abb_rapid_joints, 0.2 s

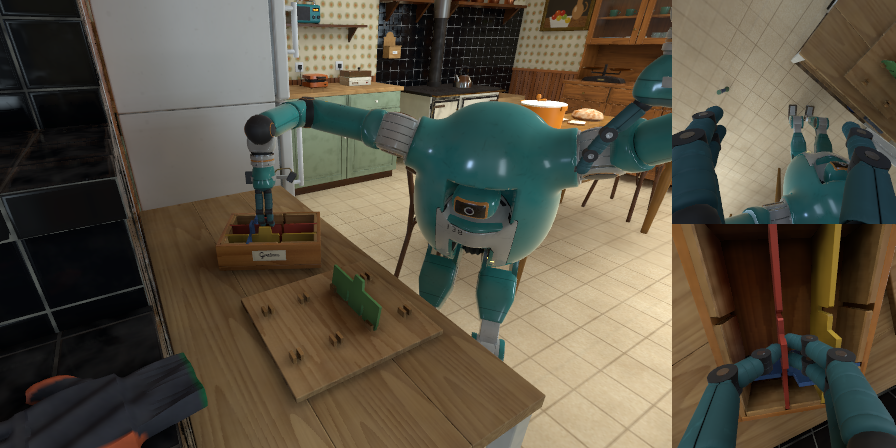R joints 140 135 -111 119 98 -84 -15, 345 -498 84, 10 7 -99, 89 45 12, 0, tips 0 -9 144, 12 7 146, -12 8 145. L joints 147 76 -75 94 -58 115 -31, 448 222 350, 0 0 -100, 0 -100 0, 126, tips 0 75 145, 12 -74 147, -12 -74 147. Torso joints 355. Camera 1078 41 512, -81 -38 -44, -42 91 0
T_ROB_R: MoveAbsJ [140.2,135.0,-111.1,119.4,98.1,-84.2,-14.9], vmax, fine, tool0;
T_ROB_R: g_MoveTo 0.0;
T_ROB_R: Set_thumb [0.0,-9.3,143.6];
T_ROB_R: Set_index [11.5,7.4,145.6];
T_ROB_R: Set_middle [-11.5,7.8,145.2];
T_ROB_L: MoveAbsJ [147.1,76.1,-74.6,94.4,-57.9,115.2,-31.2], vmax, fine, tool0;
T_ROB_L: g_MoveTo 126.1;
T_ROB_L: Set_thumb [0.0,75.1,145.4];
T_ROB_L: Set_index [11.5,-74.1,146.5];
T_ROB_L: Set_middle [-11.5,-74.1,146.5];
Set_torso [355.1];

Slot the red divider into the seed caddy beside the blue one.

T_ROB_R: MoveAbsJ [140.0,135.1,-111.3,119.4,97.9,-83.9,-14.9], vmax, fine, tool0;
T_ROB_R: Set_thumb [0.0,1.8,138.5];
T_ROB_R: Set_index [11.5,-2.5,141.6];
T_ROB_R: Set_middle [-11.5,-2.1,141.2];
